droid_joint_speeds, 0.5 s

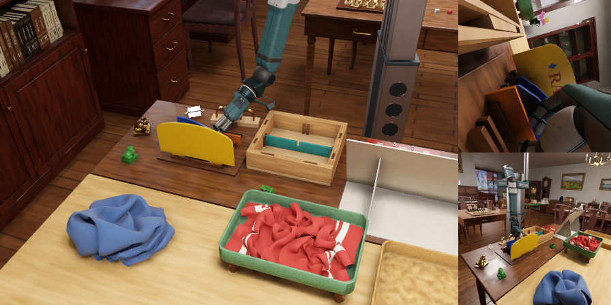R joints -47 107 54 -45 -35, 520 476 48, 60 13 -79, 24 91 33, 20, tips 15 29 124, 22 65 125, 4 65 125. Torso joints 936. Base. Camera 290 1738 972, 12 -77 -62, -99 -12 -5

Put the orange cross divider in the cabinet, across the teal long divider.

[0.01, 0.06, -0.10, 0.03, 0.00, 0.82, 0.000, 0.005, 0.000, -0.001, -0.007, 0.000, 0.000, -0.005, -0.001, 0.000, 0.000, 0.000, 0.000]
